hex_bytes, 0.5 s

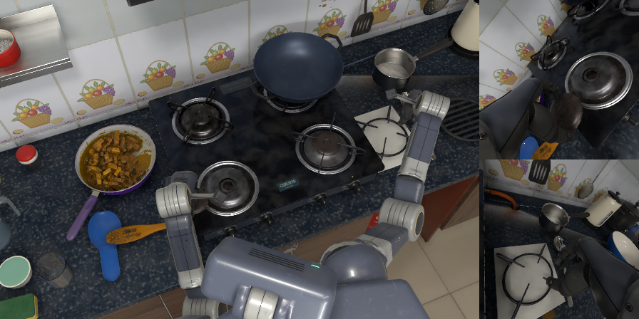R 468 1212 903, -11 99 5, 36 0 93, 29, tips 21 25 125, 21 68 125, 4 69 125, -10 36 101, -21 42 98. L -157 1181 615, 0 100 -1, 3 -1 -100, 74, tips 15 -3 125, 24 -93 125, 6 -91 126, -10 -42 56, -22 -42 51. Base. Camera 1351, -2 85 53, 100 2 0

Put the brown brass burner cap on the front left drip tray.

800800800800800800B1A800800800800800800800800800800800800800800800B7D59A89180080080061B800800800800800800800800800800800800800800800800800800
